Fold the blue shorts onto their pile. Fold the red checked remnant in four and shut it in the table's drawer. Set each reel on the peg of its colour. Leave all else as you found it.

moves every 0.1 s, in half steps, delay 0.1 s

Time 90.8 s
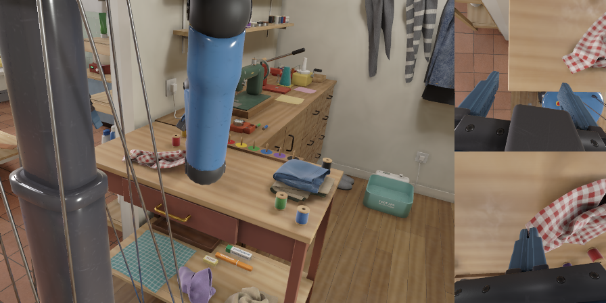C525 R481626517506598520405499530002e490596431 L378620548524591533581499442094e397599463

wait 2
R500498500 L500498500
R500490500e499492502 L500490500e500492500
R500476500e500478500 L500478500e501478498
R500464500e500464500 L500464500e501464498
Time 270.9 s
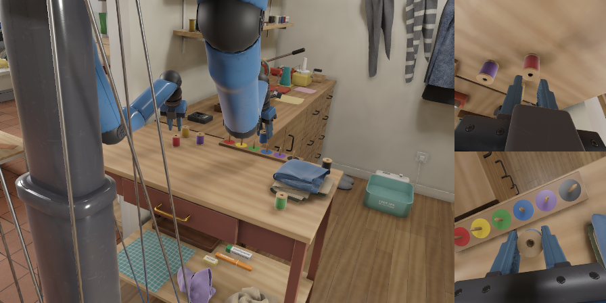C525 R543625559523593529577500436035e512579465 L453630574502593538400500506026e418597483

Re502534507 Le507536511
Re502534507 Le506534513
Re502532507 Le506534513
Re502528507 Le507530511
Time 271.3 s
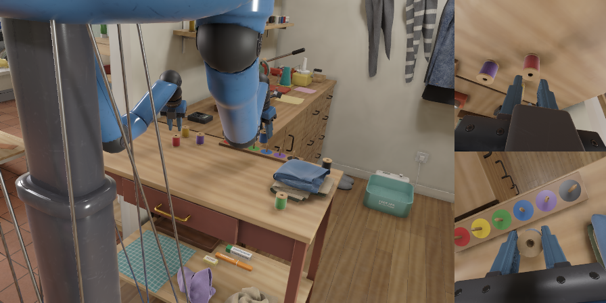C525 R543625559523593529577500436035e512588466 L453630574502593538400500506026e419607486

Re502522507 Le505524510
R500500500e501518504 Le504518508
Re501514504 L500500500e502514505
Le503510503
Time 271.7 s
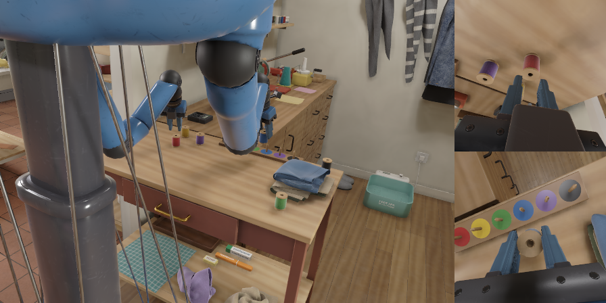C525 R543625559523593529577500436035e513592467 L453630574502593538400500506026e420611487

L501502498
hold
hold
hold
R506502508 L497502501500500500528
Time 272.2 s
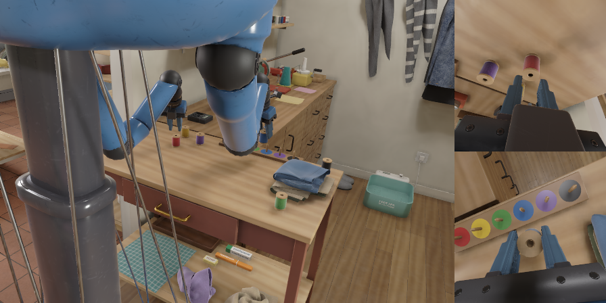C525 R543625559523593529577500436035e513593468 L453630574502593538400500506026e420612488

R512502521 L496504505
R514502533 L495506507500498500500
R518502538 L497506508
R520502539 L497508508
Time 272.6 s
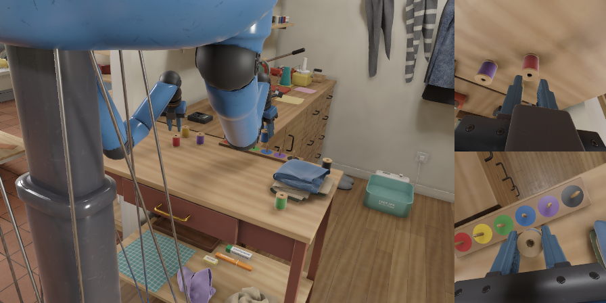C525 R545626564523593528577500436035e514589471 L453631575502593538400500505031e420612488

R517502536 L497510508
R513502528 L497516509
R510502520 L499520510
R505504510501498498500 L499526510
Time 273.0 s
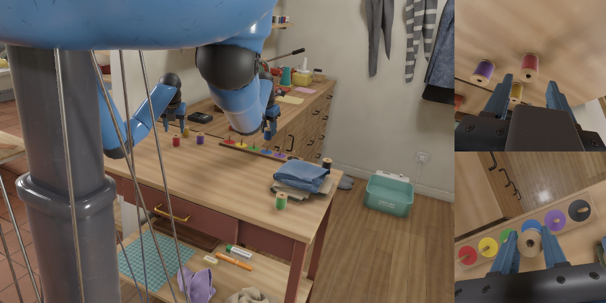C525 R548627571523593528577500436035e516580477 L452634577502593538400500505054e420612489

R499506502 L500532513
R498510499 L500534513
R500510500 L500532511
R501508498 L501526509
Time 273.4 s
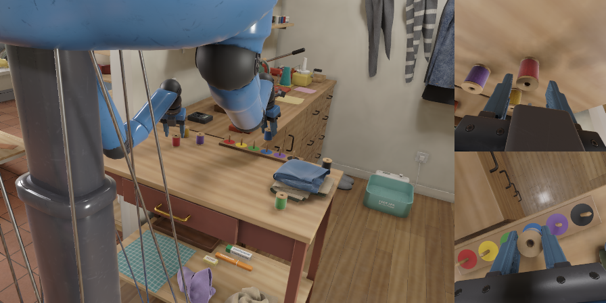C525 R549628573524593529577500436035e517579478 L452641579502593537400500505054e419612489

R501506498 L500518506
L501508504
L500502500
hold
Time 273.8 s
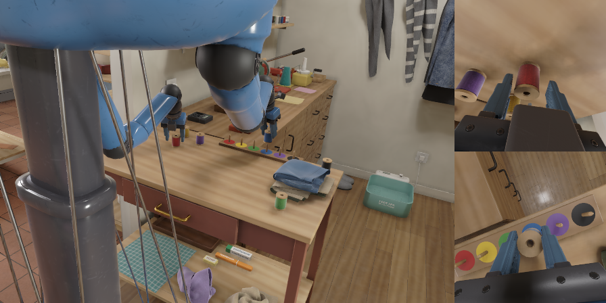C525 R549630573524593529577500436035e517579478 L452645581502593538400500505054e419612489

hold
hold
hold
R500504500 L500500500500500500495
R500506500
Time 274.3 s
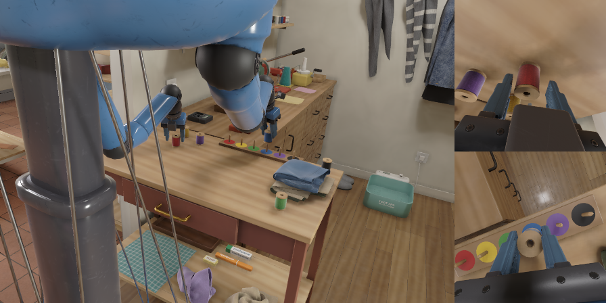C525 R549630573524593529577500436035e517579478 L452645581502593538400500505054e419612489

R500508500 L500498500500498500495
R500510500 L500498500500498500495
R498512499
R498512499
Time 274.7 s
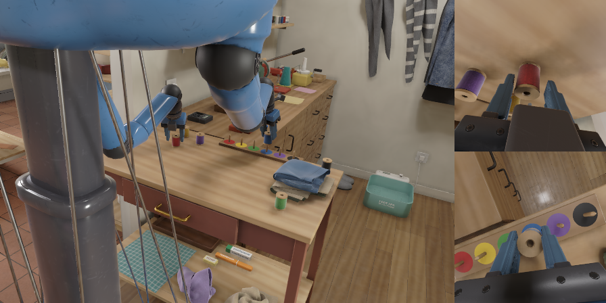C525 R549632573524593529577500436035e517579478 L452645581502593538400500504049e419612489

R500512500
R500512500 L500500500500502500495
R500514500
R500514500 L500500500500500500495
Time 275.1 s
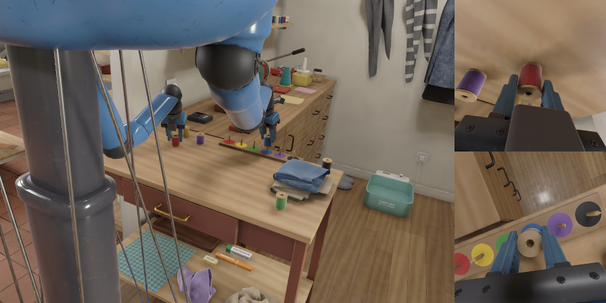C525 R549635573524593529577500436035e517579478 L452645581502593538400500505039e419612489

R500514500
R501514498 L499498497500500500495
R500512500
R498512499 L500500500500500500495
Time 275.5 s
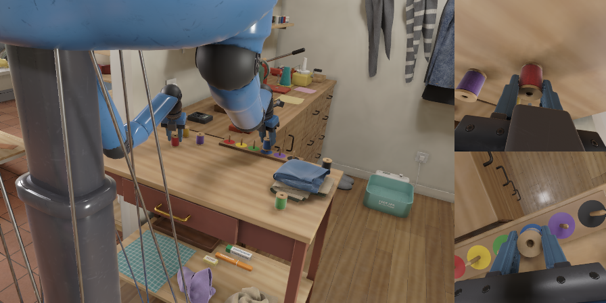C525 R549638573524593529577500436035e517579478 L452645581502593538400500505035e419612489

R498510499 L500500500500500500504
R500506500
R500502500
hold
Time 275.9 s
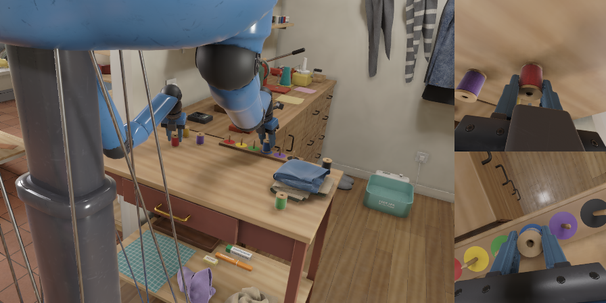C525 R549641573524593529577500436035e517578479 L452645581502593538400500505035e419612489

hold
hold
hold
R501498498
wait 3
R498500499500500500514 L500494500
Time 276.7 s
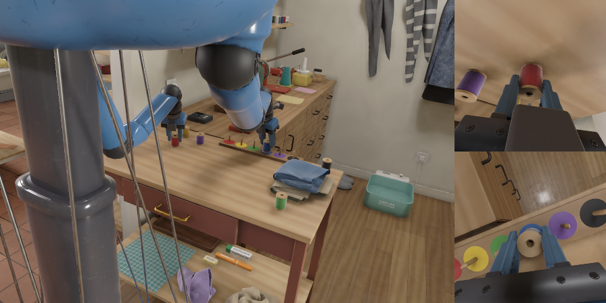C525 R549640573524593529577500436035e517579478 L452645581502593538400500505035e419612489

R498502499500500500511 L500486500
L500480500
L500478500
R501500498 L500474500
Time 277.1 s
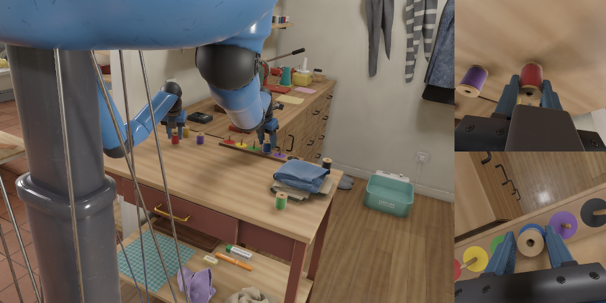C525 R549641573524593529577500436046e517579478 L452642581502593538400500505035e420611489

R501498498 L500472500
R499490497 L498472499
R495478496 L498472499
R493464491 L501472498
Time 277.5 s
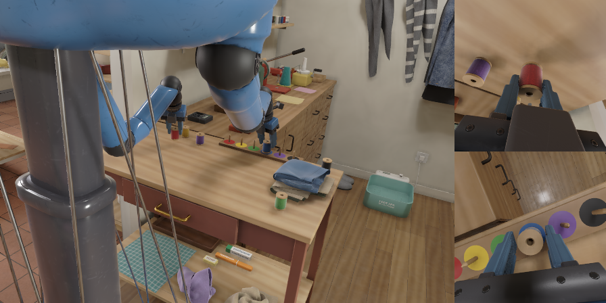C525 R549639572524593529577500436046e517579478 L452636581502593538400500505035e420611491

R489456488 L501476498
R488458485 L500482500
R488466481 L500484500
R487476472500502500500 L502488501
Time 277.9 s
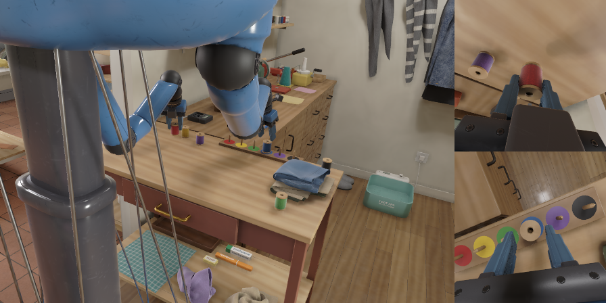C525 R546631570524593529577500436046e515583475 L452631581502593538400500505035e421610492

R484484460503502499500 L506492500
R481488446 L511494500500502500500
R477490434503502497500 L517494500
R474492423503502497500 L523494500500504500500
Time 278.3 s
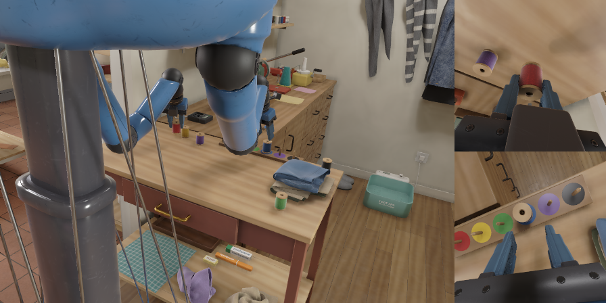C525 R543627560525592530577500436046e513592468 L454630581502593537400500506035e422609493

R473494416503502497500 L527494501500504500500
R474496417503504497500 L532494501500506500500
R476498417503504497500 L534494501500506500500
R475502415503504497500 L538494501501506498500
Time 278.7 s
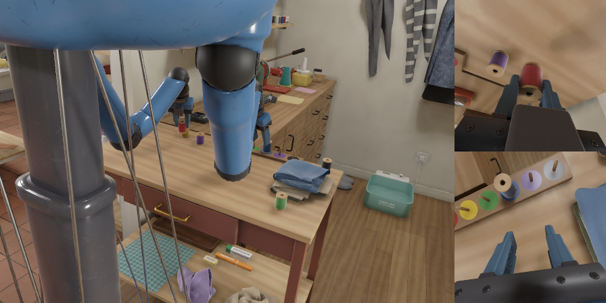C525 R537626542528590533575501434046e508605453 L460629581503593537400500509035e425608495

R477504409501504496500 L542494502501506498500
R479506403501506496500 L544494501500508500500
R479510399503506497500 L546496502500508500500
R480512395503506497500 L546496502500508500500
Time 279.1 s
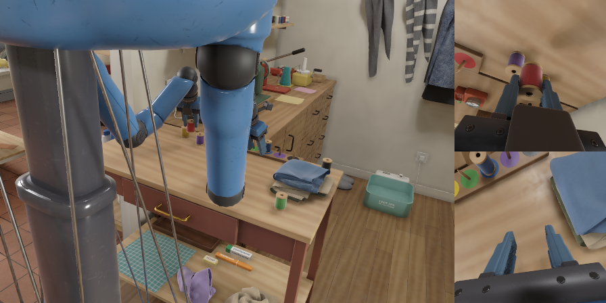C525 R531627519532588534572500431046e503616430 L471628582506593537401500515035e430605497

R484512395501508496500 L549496500500508500500
R491514401501508496500 L548494502500508500500
R494514411501506498500 L548494502501508498500
R501512426501506498500 L548496502501508498500
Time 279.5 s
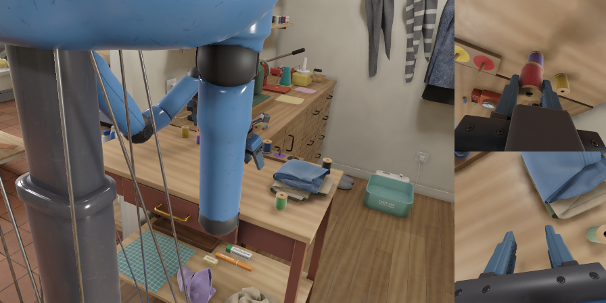C525 R529629499536587534569500428046e500619414 L480627582508593536402500521035e434602499

R511510440 L548498502500508500500
R519510452499504502500 L548496502500508500500
R527508459497504503500 L544496501500506500500
R533506461494502504500 L542498502500506500500
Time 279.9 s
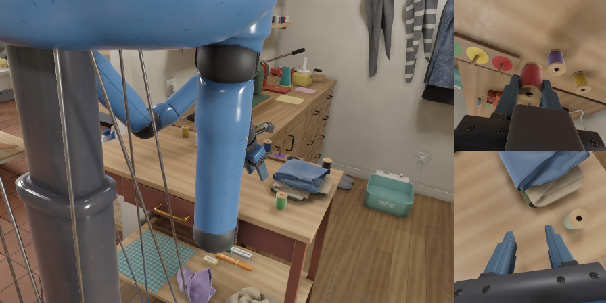C525 R531631486536587533567501425046e499619399 L491626583510593536404500526035e439599501

R537506462494502504500 L539498503500506500500
R539508463494502506500 L538496501501506498500
R539506463493502508500 L532496499501506498500
R535506466494502506500 L527498501500506500500
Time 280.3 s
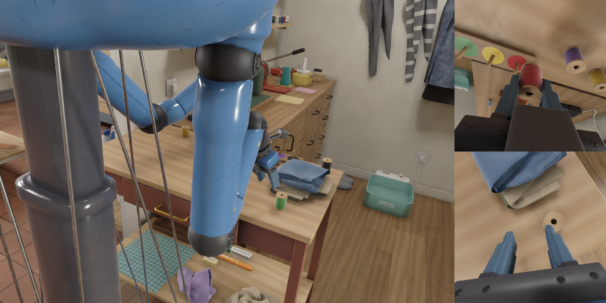C525 R540633478533590529566500425046e496619396 L499626583512593536405500530035e443595503

R531504473494502506500 L525498502500504500500
R524504479494502504500 L519498500500504500500
R518502485497502503500 L513498500
R510502491 L506498500
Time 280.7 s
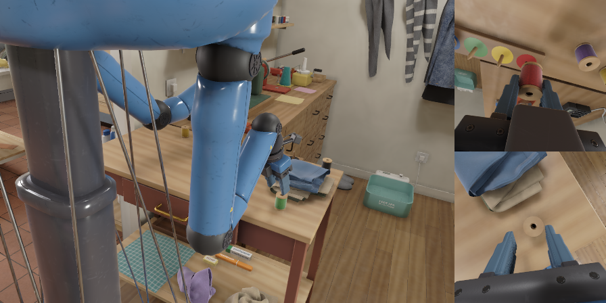C525 R546634473529592525565500424046e495619397 L504626583513593535406500534035e446592504

hold
hold
R498498499
hold
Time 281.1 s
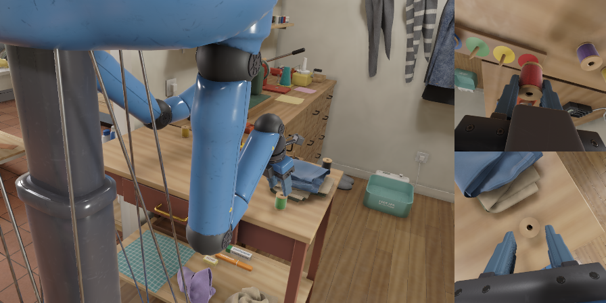C525 R547634472529593525565500424046e495619397 L505626583513593535406500534035e447592504

hold
R500502500500500500504 L504500508
R502504501 L507502515
R504506501 L512500521
R503508503 L514500526
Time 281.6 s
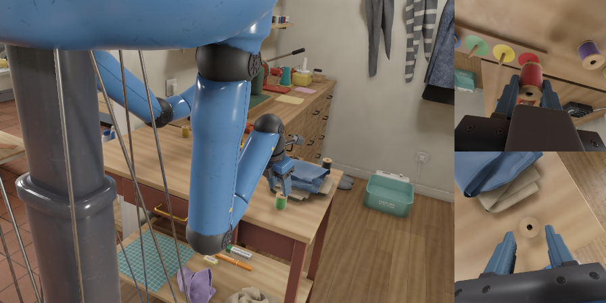C525 R547634472529593524565500424047e495619397 L506626585513593535406500534035e448590506

R503510503 L513502528
R503512503 L512502526
R503516503 L510502519
R505520504 L509502512
